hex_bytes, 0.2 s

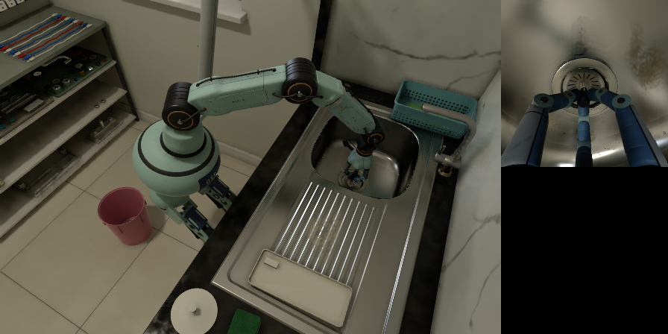R 410 1042 818, 0 100 0, 100 0 3, 9, tips 0 -14 146, 11 5 146, -10 5 146. Base. Camera 1714, -1 77 64, 100 1 0

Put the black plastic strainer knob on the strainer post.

8007FF81B800800800FFF800800800800800800800800800800800800
